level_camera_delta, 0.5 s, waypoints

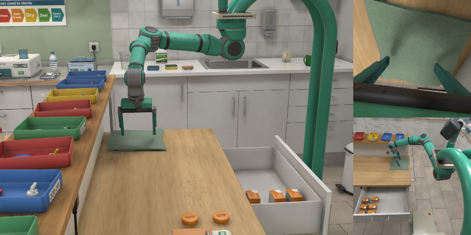R -175 581 1679, -1 95 31, -100 0 -4, 128. Camera 1507, 0 29 96, 100 1 0

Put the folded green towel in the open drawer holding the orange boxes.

R497521501500501500500
